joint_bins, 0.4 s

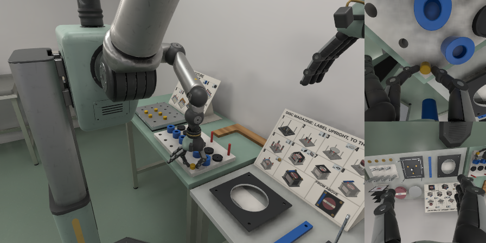R joints -3 145 -3 88 -84 55 2, 402 -539 499, 0 0 -100, 0 100 0, 126, tips 0 -75 145, 23 74 147, 0 74 147, -23 74 147. L joints 85 -4 -114 98 -67 -9 -33, 367 -72 20, 0 0 -100, 71 -70 0, 22, tips 0 21 145, 23 -102 129, 0 -19 147, -23 -102 129. Torso joints 847. Base. Camera -68 -729 622, 45 77 -45, 87 -50 1

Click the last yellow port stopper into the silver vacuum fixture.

128 128 128 128 128 128 128 255 128 128 128 128 128 128 128 128 128 128 128 128 133 131 132 135 124 131 132 7 128 119 124 128 133 132 128 143 121 128 133 132 128 128 128 128
